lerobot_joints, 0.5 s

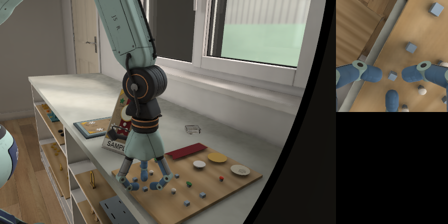R joints 42 38 113 16 22 -58, 305 -307 22, 0 0 -100, 100 3 0, 29, tips 0 -23 132, 19 11 133, -20 12 132. Torso joints 258. Base. Camera 60 -740 373, 55 78 -31, 83 -56 4
{"j1.pos": 42.1, "j2.pos": 38.4, "j3.pos": 113.4, "j4.pos": 15.8, "j5.pos": 22.5, "j6.pos": -58.0, "grip.pos": 21, "thumb_x.pos": 0.0, "thumb_y.pos": -22.5, "thumb_z.pos": 132.4, "index_x.pos": 19.3, "index_y.pos": 11.2, "index_z.pos": 132.7, "middle_x.pos": -20.1, "middle_y.pos": 11.7, "middle_z.pos": 132.2, "t1.pos": 257.8, "forward.pos": 0.0, "left.pos": 0.0, "turn_left.pos": 0.0}

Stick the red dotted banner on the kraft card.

{"j1.pos": 42.3, "j2.pos": 35.7, "j3.pos": 113.9, "j4.pos": 14.5, "j5.pos": 24.7, "j6.pos": -56.7, "grip.pos": 21, "thumb_x.pos": 0.0, "thumb_y.pos": -22.2, "thumb_z.pos": 132.5, "index_x.pos": 19.4, "index_y.pos": 11.4, "index_z.pos": 132.7, "middle_x.pos": -20.5, "middle_y.pos": 12.1, "middle_z.pos": 132.2, "t1.pos": 257.8, "forward.pos": 0.0, "left.pos": 0.2, "turn_left.pos": 0.0}
